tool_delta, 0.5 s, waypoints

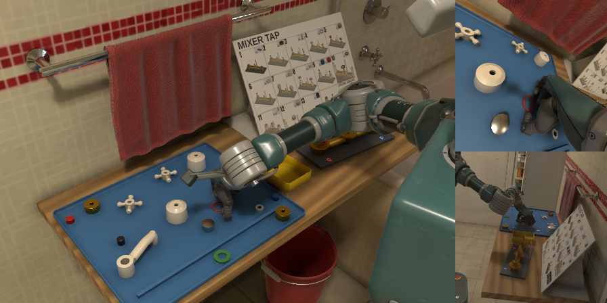R -11 695 771, 0 100 1, -28 -1 96, 28, tips 16 17 107, 16 77 107, 6 44 74, -10 40 66, -21 39 60. Base. Camera 698, 0 57 82, 100 -1 0

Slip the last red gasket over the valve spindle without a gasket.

R500499505500500500494t500505499i500496500m500500500r500500500l500500500
